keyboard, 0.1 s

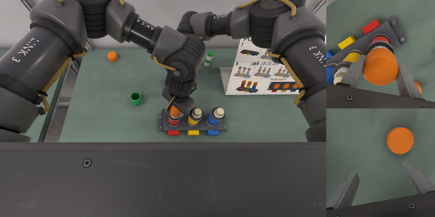R 90 626 450, 1 100 1, -42 0 91, 80. L 51 555 248, 0 100 0, -71 0 70, 53. Base. Camera 718, 0 91 41, 100 0 0

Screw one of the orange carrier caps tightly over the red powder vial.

L> f4 x10
